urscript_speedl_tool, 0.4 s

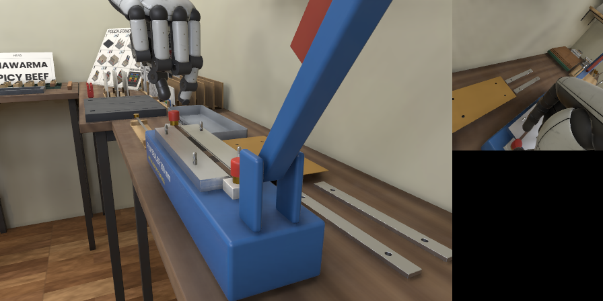R -84 76 554, 4 100 0, 71 -3 -71, 17, tips 22 38 176, 22 91 178, 9 62 105, -14 57 93, -30 55 84. Base. Camera 205, 0 31 95, 100 0 0

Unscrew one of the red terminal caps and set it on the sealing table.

speedl(in_tool([-0.005, -0.003, 0.007, 0.04, -0.04, 0.67]), a=5)
rq_move(224)
set_thumb([0.000, 0.003, 0.000])
set_index([0.000, 0.000, 0.000])
set_middle([0.000, 0.000, 0.000])
set_ring([0.000, 0.000, 0.000])
set_little([0.000, 0.000, 0.000])
set_base([0.000, 0.000, 0.000])
